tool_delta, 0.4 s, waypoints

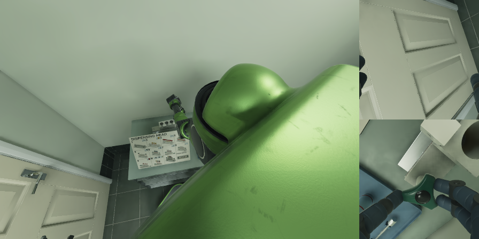R 7 895 613, 1 100 1, -85 0 53, 37, tips 0 -27 145, 12 25 146, -12 28 146. L -571 805 -164, -65 71 28, 65 71 -28, 126, tips 0 75 145, 12 -74 147, -12 -74 147. Base. Head -52 55. Camera 1013, 0 82 57, 100 0 0

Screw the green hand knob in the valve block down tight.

R502502499499501514479t500517495i500488497m500490498 L499500501 B500500500 E500500
